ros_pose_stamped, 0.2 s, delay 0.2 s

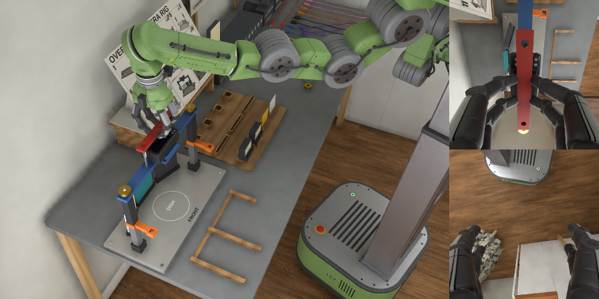R 84 -368 70, 0 0 -100, 98 17 0, 126, tips 18 -74 147, 18 74 147, -18 74 147, -18 -74 147. L 404 694 338, 0 -1 -100, -96 -30 0, 16, tips 18 16 146, 18 -16 146, -18 -16 145, -18 16 146. Base. Camera -270 1170 1133, 46 -50 -73, -73 -68 0
right_pose: {position: {x: 0.0844, y: -0.3677, z: 0.0697}, orientation: {x: -0.643, y: -0.766, z: 0.002, w: 0.002}}
right_gripper: {position: 0.1261}
right_thumb: {thumb_x: 0.0184, thumb_y: -0.0739, thumb_z: 0.1467}
right_index: {index_x: 0.0184, index_y: 0.0737, index_z: 0.1467}
right_middle: {middle_x: -0.0184, middle_y: 0.0737, middle_z: 0.1467}
right_ring: {ring_x: -0.0184, ring_y: -0.0737, ring_z: 0.1467}
left_pose: {position: {x: 0.4040, y: 0.6937, z: 0.3384}, orientation: {x: 0.805, y: -0.593, z: 0.003, w: 0.004}}
left_gripper: {position: 0.0162}
left_thumb: {thumb_x: 0.0184, thumb_y: 0.0158, thumb_z: 0.1457}
left_index: {index_x: 0.0184, index_y: -0.0164, index_z: 0.1457}
left_middle: {middle_x: -0.0184, middle_y: -0.0160, middle_z: 0.1455}
left_ring: {ring_x: -0.0184, ring_y: 0.0162, ring_z: 0.1456}
base: {forward: 0.0000, left: 0.0000, turn_left: 0.000}

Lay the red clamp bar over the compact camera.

right_pose: {position: {x: 0.0843, y: -0.3678, z: 0.0697}, orientation: {x: -0.643, y: -0.766, z: 0.001, w: 0.001}}
right_middle: {middle_x: -0.0184, middle_y: 0.0736, middle_z: 0.1467}
right_ring: {ring_x: -0.0184, ring_y: -0.0736, ring_z: 0.1467}
left_pose: {position: {x: 0.4039, y: 0.6931, z: 0.3282}, orientation: {x: 0.805, y: -0.593, z: 0.003, w: 0.003}}
left_gripper: {position: 0.0011}
left_thumb: {thumb_x: 0.0184, thumb_y: 0.0007, thumb_z: 0.1385}
left_index: {index_x: 0.0184, index_y: 0.0051, index_z: 0.1362}
left_middle: {middle_x: -0.0184, middle_y: 0.0053, middle_z: 0.1352}
left_ring: {ring_x: -0.0184, ring_y: -0.0061, ring_z: 0.1353}
base: {forward: 0.0000, left: -0.0001, turn_left: 0.000}
